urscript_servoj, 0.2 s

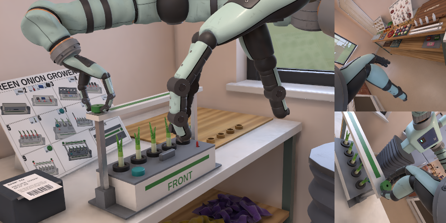R joints 77 65 -79 53 -113 144 -13, 461 -412 236, 0 0 -100, -79 62 0, 22, tips 13 21 104, 20 57 106, 5 54 105. L joints 71 48 -43 119 103 -131 119, 457 114 335, 0 0 -100, -100 0 0, 81, tips 13 10 103, 18 -89 104, 3 -90 105. Torso joints 358. Base. Camera 628 387 421, -37 -90 -25, -92 39 -5
servoj([1.3415, 1.1389, -1.3738, 0.9210, -1.9703, 2.5113, -0.2256]) # right
rq_move(186) # right
set_thumb([0.013, 0.021, 0.104]) # right
set_index([0.020, 0.057, 0.106]) # right
set_middle([0.005, 0.054, 0.105]) # right
servoj([1.2432, 0.8356, -0.7501, 2.0832, 1.8053, -2.2912, 2.0753]) # left
rq_move(0) # left
set_thumb([0.013, 0.010, 0.103]) # left
set_index([0.018, -0.089, 0.104]) # left
set_middle([0.003, -0.090, 0.105]) # left
set_torso([0.358])
set_base([0.000, 0.000, 0.0000])

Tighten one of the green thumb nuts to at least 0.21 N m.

servoj([1.3420, 1.1356, -1.3761, 0.9148, -1.9694, 2.5119, -0.2317]) # right
rq_move(233) # right
set_thumb([0.015, 0.028, 0.103]) # right
set_index([0.019, 0.052, 0.105]) # right
set_middle([0.005, 0.052, 0.104]) # right
servoj([1.2432, 0.8341, -0.7503, 2.0806, 1.8045, -2.2914, 2.0738]) # left
set_base([0.000, 0.000, -0.0001])
